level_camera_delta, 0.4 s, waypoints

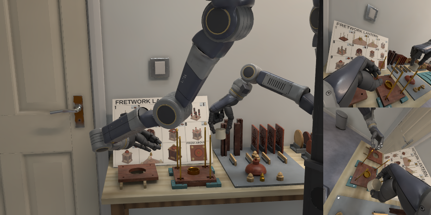R 207 396 1400, 1 100 -1, -98 1 18, 20, tips 15 22 124, 16 69 125, 6 45 62, -10 42 56, -22 42 51. L -27 435 1368, 86 49 13, 2 22 -98, 11, tips 15 -34 124, 21 -60 126, 4 -60 125, -12 -60 122, -28 -62 109. Base. Camera 581, -1 21 98, 100 3 0

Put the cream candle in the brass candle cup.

R404470509500500501485t501517496i502483496m500499501r500499501l500500500 L500500500500500500499t500500500i500500500m500500500r500500500l500500500 B500500500
